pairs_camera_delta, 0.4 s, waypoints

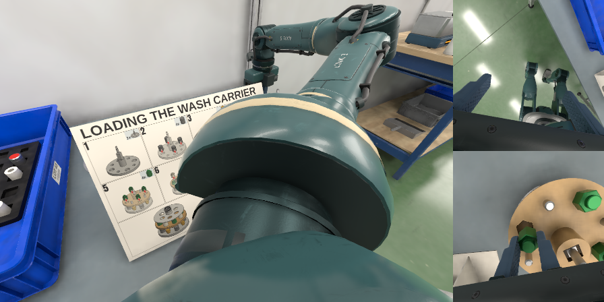R 115 -175 717, 0 73 68, 81 -40 42, 26. L -376 179 -99, 0 74 67, 31 -64 71, 110. Base. Head -72 42. Camera 473, 0 -74 -67

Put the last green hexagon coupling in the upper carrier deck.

R: position x=-5 y=+0 z=+3 rotation rx=-0.5 ry=-0.3 rz=+0.4 grip=-26 | L: position x=+0 y=+0 z=+0 | base forward=+0 left=+0 turn_left=+0.0 | head pan=+0.1 tilt=+0.0
